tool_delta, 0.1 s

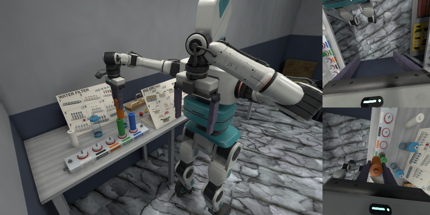R -249 438 838, 0 100 0, -67 0 74, 41. L 102 331 496, 0 100 0, 67 0 -74, 128. Base. Camera 1516, -1 48 88, 100 2 0

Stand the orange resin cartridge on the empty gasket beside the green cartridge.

R499500499500500500490 L501500500500500500500 B529500500
